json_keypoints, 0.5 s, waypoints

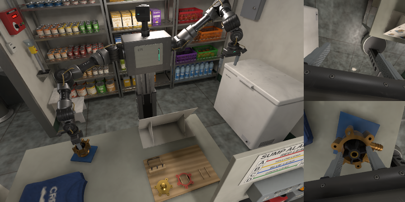R 470 -596 116, 0 0 -100, -99 -15 0, 55. L 371 517 482, 0 0 -100, 0 -100 0, 110. Base. Camera 1251 -263 1023, -76 18 -63, 26 96 -4
{"right": {"points": [470.4, -595.9, 236.2, 507.2, -590.8, 116.1, 433.1, -602.0, 116.3]}, "left": {"points": [371.0, 517.4, 601.6, 370.9, 452.4, 481.6, 370.9, 582.4, 481.6]}, "base": [0.0, 0.0, 0.000]}

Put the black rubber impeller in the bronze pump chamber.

{"right": {"points": [469.7, -596.8, 228.8, 502.2, -591.7, 108.9, 437.7, -601.4, 108.8]}, "left": {"points": [370.9, 517.4, 601.6, 370.8, 452.4, 481.6, 370.8, 582.4, 481.6]}, "base": [0.0, 0.0, -0.001]}
